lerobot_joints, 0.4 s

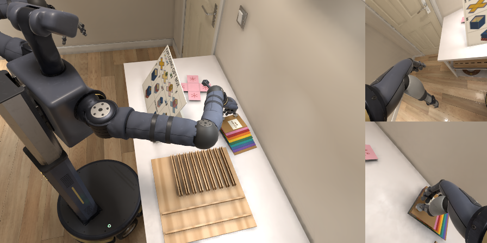R joints 98 62 -115 93 57 -51 66, 610 -395 88, 0 0 -100, 95 -32 0, 6, tips 15 36 125, 24 58 126, 6 58 125, -10 41 66, -22 40 60. L joints 60 124 -41 142 101 -58 30, 317 374 283, 0 0 -100, -100 0 0, 96, tips 15 12 123, 21 -106 124, 4 -106 125, -13 -107 122, -28 -104 102. Torso joints 663. Base. Camera -168 -729 1002, 50 38 -78, 66 -75 6
{"right_j1.pos": 97.6, "right_j2.pos": 61.8, "right_j3.pos": -114.6, "right_j4.pos": 93.2, "right_j5.pos": 57.3, "right_j6.pos": -51.4, "right_j7.pos": 66.2, "right_grip.pos": 7, "right_thumb_x.pos": 14.9, "right_thumb_y.pos": 36.2, "right_thumb_z.pos": 124.6, "right_index_x.pos": 23.6, "right_index_y.pos": 57.6, "right_index_z.pos": 125.7, "right_middle_x.pos": 6.0, "right_middle_y.pos": 57.6, "right_middle_z.pos": 125.3, "right_ring_x.pos": -10.3, "right_ring_y.pos": 40.6, "right_ring_z.pos": 65.8, "right_little_x.pos": -21.5, "right_little_y.pos": 39.5, "right_little_z.pos": 59.7, "left_j1.pos": 60.5, "left_j2.pos": 124.4, "left_j3.pos": -41.2, "left_j4.pos": 142.3, "left_j5.pos": 100.8, "left_j6.pos": -57.9, "left_j7.pos": 30.1, "left_grip.pos": 100, "left_thumb_x.pos": 15.0, "left_thumb_y.pos": 12.0, "left_thumb_z.pos": 123.1, "left_index_x.pos": 21.1, "left_index_y.pos": -105.6, "left_index_z.pos": 124.2, "left_middle_x.pos": 4.0, "left_middle_y.pos": -106.2, "left_middle_z.pos": 125.3, "left_ring_x.pos": -12.6, "left_ring_y.pos": -106.9, "left_ring_z.pos": 121.5, "left_little_x.pos": -28.1, "left_little_y.pos": -104.4, "left_little_z.pos": 102.2, "t1.pos": 663.2, "forward.pos": 0.0, "left.pos": 0.0, "turn_left.pos": 0.0}

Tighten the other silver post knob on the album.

{"right_j1.pos": 96.7, "right_j2.pos": 61.9, "right_j3.pos": -113.7, "right_j4.pos": 85.7, "right_j5.pos": 71.8, "right_j6.pos": -40.6, "right_j7.pos": 37.8, "right_grip.pos": 7, "right_thumb_x.pos": 15.0, "right_thumb_y.pos": 35.8, "right_thumb_z.pos": 124.7, "right_index_x.pos": 23.3, "right_index_y.pos": 58.2, "right_index_z.pos": 125.2, "right_middle_x.pos": 6.0, "right_middle_y.pos": 58.1, "right_middle_z.pos": 125.2, "right_ring_x.pos": -10.3, "right_ring_y.pos": 40.6, "right_ring_z.pos": 65.9, "right_little_x.pos": -21.4, "right_little_y.pos": 39.6, "right_little_z.pos": 59.8, "left_j1.pos": 60.5, "left_j2.pos": 124.3, "left_j3.pos": -41.2, "left_j4.pos": 142.3, "left_j5.pos": 100.8, "left_j6.pos": -57.9, "left_j7.pos": 30.2, "left_grip.pos": 100, "left_thumb_x.pos": 15.0, "left_thumb_y.pos": 12.0, "left_thumb_z.pos": 123.1, "left_index_x.pos": 21.1, "left_index_y.pos": -105.6, "left_index_z.pos": 124.2, "left_middle_x.pos": 4.0, "left_middle_y.pos": -106.2, "left_middle_z.pos": 125.3, "left_ring_x.pos": -12.6, "left_ring_y.pos": -106.9, "left_ring_z.pos": 121.5, "left_little_x.pos": -28.2, "left_little_y.pos": -104.4, "left_little_z.pos": 102.2, "t1.pos": 663.4, "forward.pos": 0.0, "left.pos": 0.0, "turn_left.pos": 0.0}
